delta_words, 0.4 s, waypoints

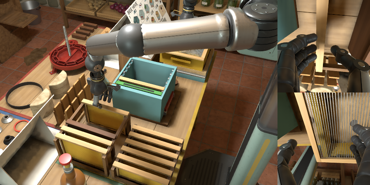R 247 840 1326, -8 98 -16, 45 18 88, 110, tips 0 -65 145, 23 63 147, 0 63 147, -23 63 147. L -170 885 866, 2 100 6, -38 6 -93, 27, tips 0 23 145, 23 -21 147, 0 -22 146, -23 -21 147. Base. Camera 1084, 0 69 72, 100 1 0

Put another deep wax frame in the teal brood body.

R right 0 open 1t500500500i500500500m500500500r500500500 L right 2 down 7 away 2 tipaway 0 close 1t500500500i500500500m500500500r500500500 B500500500
